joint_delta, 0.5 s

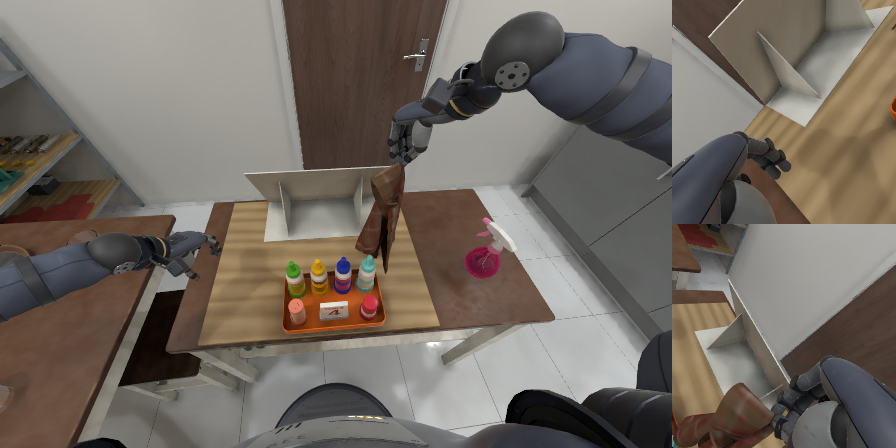R joints 102 57 -82 116 85 -71 32, 506 -172 420, 0 0 -100, 87 50 0, 0, tips 16 47 121, 21 58 126, 4 53 123, -12 52 122, -28 54 110. L joints 66 75 -91 115 53 -37 33, 480 300 151, 0 0 -100, -92 39 0, 59, tips 15 -10 125, 24 -84 125, 7 -84 126, -10 -40 66, -22 -39 60. Torso joints 748. Base. Camera 126 -7 704, 63 -6 -77, -9 -100 0

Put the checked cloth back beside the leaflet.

R515300480444431479654500t502513494i499487495m500499500r500500500l500500500 L500500500500500501500501t500500500i500500500m500500500r500500500l500500500 B500500500
